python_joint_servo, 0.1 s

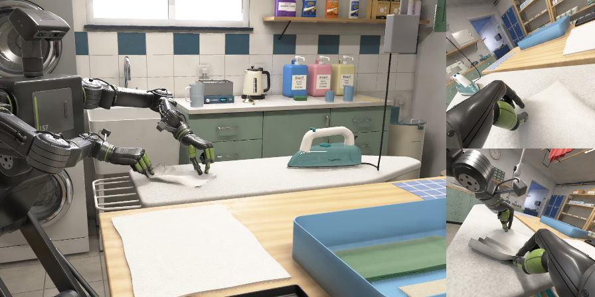R joints 75 9 -108 124 -3 -88 119, 380 130 20, 38 46 -80, 87 13 48, 0, tips 17 39 126, 16 54 126, 7 45 63, -10 43 56, -22 42 51. L joints 68 67 -81 119 30 -49 78, 527 240 19, 29 -20 -94, -96 -4 -28, 2, tips 15 -35 124, 16 -58 125, 6 -44 74, -10 -40 66, -21 -39 60. Torso joints 379. Camera 1248 -1046 462, -44 87 -24, 89 45 1
right.servo_j([1.304, 0.158, -1.878, 2.166, -0.061, -1.534, 2.081])
right.gripper.move(0.000)
right.move_thumb(0.017, 0.039, 0.126)
right.move_index(0.016, 0.054, 0.126)
right.move_middle(0.007, 0.045, 0.063)
right.move_ring(-0.010, 0.043, 0.056)
right.move_little(-0.022, 0.042, 0.051)
left.servo_j([1.188, 1.166, -1.420, 2.068, 0.516, -0.851, 1.356])
left.gripper.move(0.002)
left.move_thumb(0.015, -0.035, 0.124)
left.move_index(0.016, -0.058, 0.125)
left.move_middle(0.006, -0.044, 0.074)
left.move_ring(-0.010, -0.040, 0.066)
left.move_little(-0.021, -0.039, 0.060)
torso.move(0.379)

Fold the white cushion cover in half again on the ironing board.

right.servo_j([1.304, 0.158, -1.878, 2.167, -0.060, -1.535, 2.081])
right.move_thumb(0.017, 0.059, 0.118)
right.move_index(0.020, 0.034, 0.118)
right.move_ring(-0.010, 0.042, 0.056)
right.move_little(-0.021, 0.041, 0.051)
left.servo_j([1.232, 1.192, -1.414, 2.086, 0.616, -0.843, 1.276])
left.gripper.move(0.003)
left.move_thumb(0.014, -0.033, 0.124)
left.move_index(0.016, -0.059, 0.126)
left.move_ring(-0.010, -0.040, 0.065)
